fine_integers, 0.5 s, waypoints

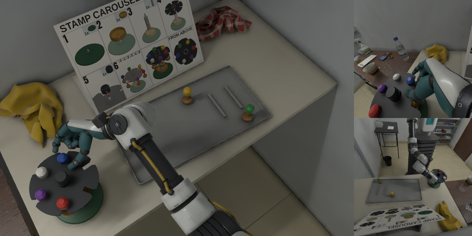R 594 -73 146, -9 81 -59, 99 11 0, 31, tips 15 14 124, 15 78 125, 6 43 74, -10 40 66, -21 39 59. Base. Camera 166 -60 885, 39 -35 -85, -65 -76 2
59433,-7323,14650,-15484,-17234,-7876,3138,1523,1397,12411,1487,7752,12527,650,4317,7394,-1011,3996,6618,-2125,3933,5946,0,0,0

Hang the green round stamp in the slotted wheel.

59015,-10903,17051,-16107,-16920,-8096,2746,1134,1746,12407,1477,7803,12520,650,4315,7402,-1021,4019,6555,-2093,3937,5951,1,1,2
